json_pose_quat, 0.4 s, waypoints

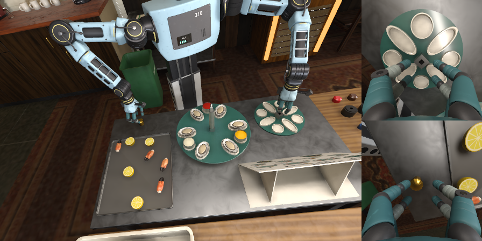R 106 -387 81, 0 0 -100, 81 -59 0, 42, tips 19 -29 131, 19 29 131, -19 29 131, -19 -29 131. L 442 325 83, 0 0 -100, 72 -70 0, 41, tips 19 29 131, 19 -28 131, -19 -28 131, -19 28 131. Base. Camera 864 -310 824, -63 14 -77, 39 91 -15
{"right": {"position": [0.106, -0.387, 0.081], "rotation": [0.001, 0.890, 0.455, 0.000], "gripper": 0.042, "thumb": [0.019, -0.029, 0.131], "index": [0.019, 0.029, 0.131], "middle": [-0.019, 0.029, 0.131], "ring": [-0.019, -0.029, 0.131]}, "left": {"position": [0.442, 0.325, 0.083], "rotation": [0.001, -0.921, -0.390, 0.001], "gripper": 0.041, "thumb": [0.019, 0.029, 0.131], "index": [0.019, -0.028, 0.131], "middle": [-0.019, -0.028, 0.131], "ring": [-0.019, 0.028, 0.131]}, "base": [0.000, 0.000, 0.000]}

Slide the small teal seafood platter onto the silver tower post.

{"right": {"position": [0.092, -0.386, 0.073], "rotation": [-0.003, 0.889, 0.458, -0.002], "middle": [-0.019, 0.028, 0.131]}, "left": {"position": [0.442, 0.325, 0.074], "rotation": [0.000, -0.922, -0.386, -0.001], "gripper": 0.042, "thumb": [0.019, 0.030, 0.131], "index": [0.019, -0.029, 0.131], "middle": [-0.019, -0.029, 0.131], "ring": [-0.019, 0.029, 0.131]}}
